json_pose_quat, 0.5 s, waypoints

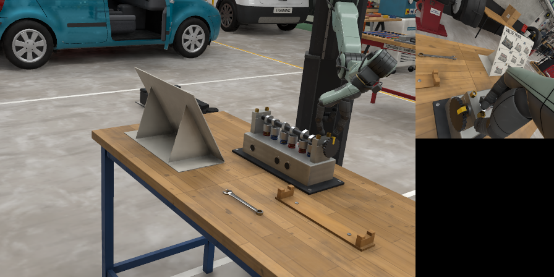R 761 4 1044, 0 0 -100, -1 -100 0, 10, tips 19 36 149, 21 77 150, 8 53 86, -14 49 78. Base. Camera 2314 -58 1549, -92 -20 -35, -23 97 7
{"arm": {"position": [0.761, 0.004, 1.044], "rotation": [0.002, -1.000, 0.004, -0.002], "gripper": 0.010, "thumb": [0.019, 0.036, 0.149], "index": [0.021, 0.077, 0.150], "middle": [0.008, 0.053, 0.086], "ring": [-0.014, 0.049, 0.078]}, "base": [0.000, 0.000, 0.000]}

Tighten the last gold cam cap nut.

{"arm": {"position": [0.761, 0.004, 1.046], "rotation": [0.003, -0.974, -0.225, 0.000], "gripper": 0.009, "thumb": [0.019, 0.035, 0.149], "index": [0.021, 0.076, 0.150], "middle": [0.008, 0.053, 0.089], "ring": [-0.014, 0.049, 0.080]}, "base": [0.000, 0.000, -0.001]}
